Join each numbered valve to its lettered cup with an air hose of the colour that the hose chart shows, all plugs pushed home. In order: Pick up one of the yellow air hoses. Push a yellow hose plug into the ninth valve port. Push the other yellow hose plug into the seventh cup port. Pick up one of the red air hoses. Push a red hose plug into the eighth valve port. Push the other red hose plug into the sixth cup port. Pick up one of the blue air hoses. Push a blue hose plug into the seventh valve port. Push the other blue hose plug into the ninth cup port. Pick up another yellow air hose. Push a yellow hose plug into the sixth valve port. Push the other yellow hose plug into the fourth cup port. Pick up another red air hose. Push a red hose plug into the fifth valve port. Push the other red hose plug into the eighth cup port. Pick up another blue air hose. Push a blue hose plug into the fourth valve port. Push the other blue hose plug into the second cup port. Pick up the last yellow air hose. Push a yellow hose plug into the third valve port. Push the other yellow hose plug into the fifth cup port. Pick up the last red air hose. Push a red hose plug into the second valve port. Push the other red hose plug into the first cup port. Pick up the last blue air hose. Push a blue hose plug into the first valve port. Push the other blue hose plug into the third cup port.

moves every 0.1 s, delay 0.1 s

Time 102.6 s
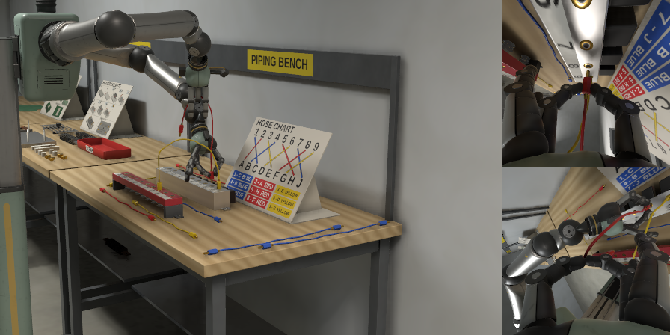C512 R456559822492574567509567426000t500490629i523578645m500505631r477578645e410505716 L467624820527577442591499542007t500513644i523421645m500490645r477421645e398535910

hold
hold
hold
hold
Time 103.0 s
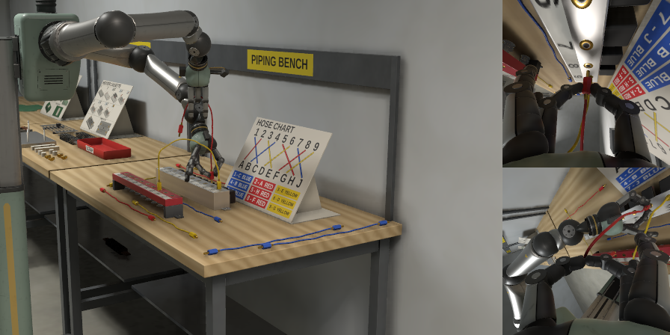C512 R456559822492574567509567426000t500490629i523578645m500505631r477578645e410505716 L467624820527577442591500542007t500513644i523421645m500490645r477421645e398535910

hold
hold
hold
hold
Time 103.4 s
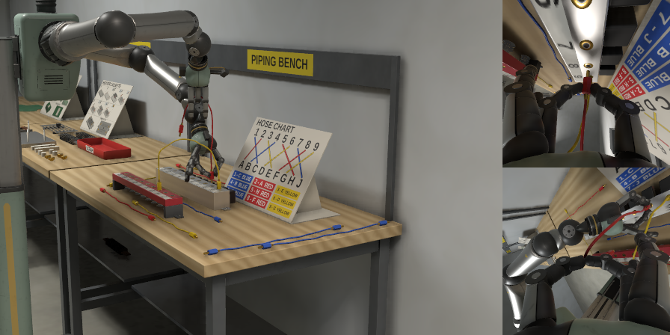C512 R456559822492574567509567426000t500490629i523578645m500505631r477578645e410505716 L467624820527577442591500542007t500513644i523421645m500490645r477421645e398535910

hold
R498500501 L500501500499500502500
R498502501 L500504500498500504500
R498504500 L499506500498500503500
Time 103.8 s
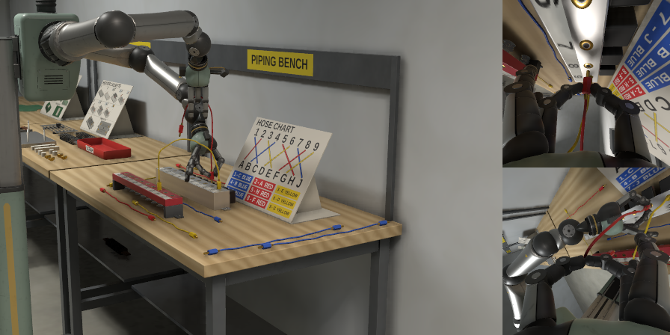C512 R456559822492574567509567426000t500490629i523578645m500505631r477578645e410505716 L468624820526577442591501542007t500513644i523421645m500490645r477421645e398535909

R499505500 L499507501
R498506501 L499507502
R498506501 L498507502
R498506501 L497509502
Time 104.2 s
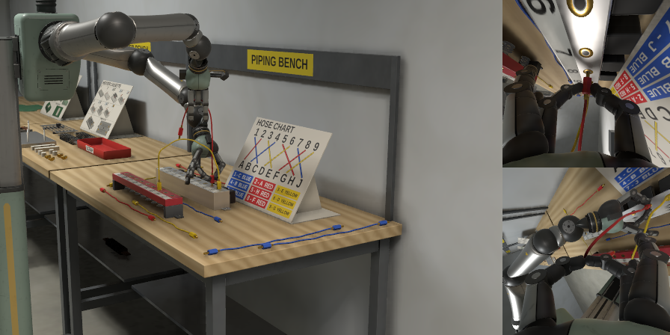C512 R456562822492574567509567426000t500490629i523578645m500505631r477578645e410505716 L468627820524576440591504542007t500513643i523421645m500489645r477421645e397537907

R499506500 L497511502
R499505500 L497512502
R500503500 L497514502
R500501501 L496514503
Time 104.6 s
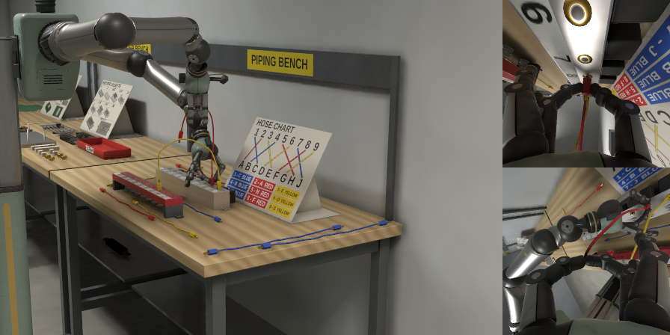C512 R456565822492574567509567426000t500490629i523578645m500505631r477578645e411506716 L468629820525576440591504542006t500513643i523421645m500489645r477421645e397539907

L497511502
L497508502
L497504501t500480490i500501500m500533481r500501500
L498502500t500483492m500528484
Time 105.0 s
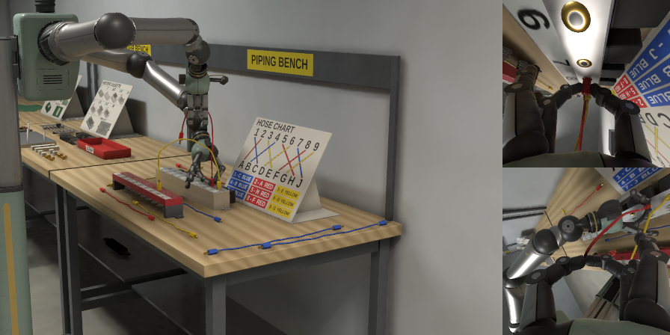C512 R456565822492574567509567426000t500490629i523578645m500505631r477578645e411506716 L468630820525576440591504542006t500513643i523421645m500489645r477421645e397540906

R499499500 L498500500t500485494i500501500m500525487r500501500
Lt500487495m500523489
Lt500487495m500521490
Lt500489495m500519491
